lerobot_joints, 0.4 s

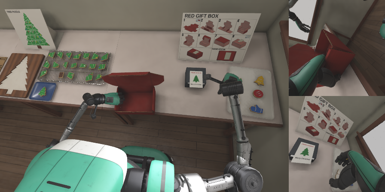R joints 38 70 -13 101 52 -82 38, 531 -471 994, 1 0 -100, 90 -43 1, 54, tips 15 12 125, 21 81 125, 4 81 125, -13 82 122, -27 84 109. L joints 19 35 -21 114 62 -68 -69, 473 116 822, 44 -4 -90, 3 100 -3, 3, tips 14 -40 123, 20 -59 124, 3 -58 125, -13 -57 121, -27 -58 109. Torso joints 237. Base. Camera 149 -210 1764, 36 16 -92, 13 -98 -12
{"right_j1.pos": 37.6, "right_j2.pos": 70.3, "right_j3.pos": -12.8, "right_j4.pos": 100.8, "right_j5.pos": 52.0, "right_j6.pos": -81.7, "right_j7.pos": 38.3, "right_grip.pos": 56, "right_thumb_x.pos": 14.6, "right_thumb_y.pos": 12.2, "right_thumb_z.pos": 124.6, "right_index_x.pos": 21.3, "right_index_y.pos": 80.9, "right_index_z.pos": 125.3, "right_middle_x.pos": 3.8, "right_middle_y.pos": 81.3, "right_middle_z.pos": 125.3, "right_ring_x.pos": -12.9, "right_ring_y.pos": 81.8, "right_ring_z.pos": 121.5, "right_little_x.pos": -27.4, "right_little_y.pos": 84.3, "right_little_z.pos": 109.2, "left_j1.pos": 19.1, "left_j2.pos": 35.2, "left_j3.pos": -21.0, "left_j4.pos": 113.7, "left_j5.pos": 62.3, "left_j6.pos": -68.1, "left_j7.pos": -69.5, "left_grip.pos": 4, "left_thumb_x.pos": 14.3, "left_thumb_y.pos": -39.7, "left_thumb_z.pos": 122.7, "left_index_x.pos": 20.3, "left_index_y.pos": -58.6, "left_index_z.pos": 124.4, "left_middle_x.pos": 3.4, "left_middle_y.pos": -57.6, "left_middle_z.pos": 124.9, "left_ring_x.pos": -12.8, "left_ring_y.pos": -56.8, "left_ring_z.pos": 120.9, "left_little_x.pos": -27.3, "left_little_y.pos": -58.1, "left_little_z.pos": 109.2, "t1.pos": 237.2, "forward.pos": 0.0, "left.pos": 0.0, "turn_left.pos": 0.0}

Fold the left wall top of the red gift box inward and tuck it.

{"right_j1.pos": 37.7, "right_j2.pos": 70.2, "right_j3.pos": -12.8, "right_j4.pos": 100.8, "right_j5.pos": 52.0, "right_j6.pos": -81.8, "right_j7.pos": 38.3, "right_grip.pos": 56, "right_thumb_x.pos": 14.8, "right_thumb_y.pos": 12.1, "right_thumb_z.pos": 124.6, "right_index_x.pos": 21.3, "right_index_y.pos": 80.7, "right_index_z.pos": 125.3, "right_middle_x.pos": 3.9, "right_middle_y.pos": 81.7, "right_middle_z.pos": 125.1, "right_ring_x.pos": -12.9, "right_ring_y.pos": 81.6, "right_ring_z.pos": 121.5, "right_little_x.pos": -27.5, "right_little_y.pos": 84.3, "right_little_z.pos": 109.2, "left_j1.pos": 19.2, "left_j2.pos": 35.5, "left_j3.pos": -20.9, "left_j4.pos": 113.8, "left_j5.pos": 62.7, "left_j6.pos": -68.5, "left_j7.pos": -69.6, "left_grip.pos": 0, "left_thumb_x.pos": 19.1, "left_thumb_y.pos": -65.2, "left_thumb_z.pos": 110.8, "left_index_x.pos": 20.1, "left_index_y.pos": -47.0, "left_index_z.pos": 120.1, "left_middle_x.pos": 4.1, "left_middle_y.pos": -50.7, "left_middle_z.pos": 122.0, "left_ring_x.pos": -12.5, "left_ring_y.pos": -54.6, "left_ring_z.pos": 120.1, "left_little_x.pos": -27.1, "left_little_y.pos": -58.5, "left_little_z.pos": 109.1, "t1.pos": 236.8, "forward.pos": 0.0, "left.pos": 0.0, "turn_left.pos": 0.0}
